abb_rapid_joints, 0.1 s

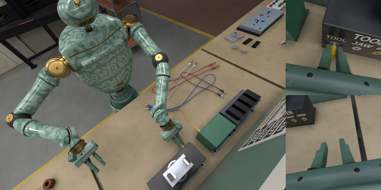R joints 46 74 -50 117 -154 54 33, 552 -359 952, 76 9 -64, 12 -99 0, 28. L joints 86 -1 -110 49 55 -55 -82, 717 17 858, 74 1 -67, 1 -100 0, 12. Torso joints 307. Base. Camera 787 -143 1596, -52 24 -82, 62 77 -17
T_ROB_R: MoveAbsJ [46.3,74.4,-50.1,117.4,-154.5,53.7,33.0], vmax, fine, tool0;
T_ROB_R: g_MoveTo 27.7;
T_ROB_L: MoveAbsJ [85.8,-1.5,-109.7,48.7,54.5,-55.2,-82.2], vmax, fine, tool0;
T_ROB_L: g_MoveTo 12.4;
Set_torso [306.9];
Set_base [0.0,0.0,0.0];

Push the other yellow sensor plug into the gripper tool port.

T_ROB_L: MoveAbsJ [85.7,-1.4,-109.8,48.8,54.5,-55.2,-82.2], vmax, fine, tool0;
T_ROB_L: g_MoveTo 23.9;
Set_base [0.2,0.0,0.0];
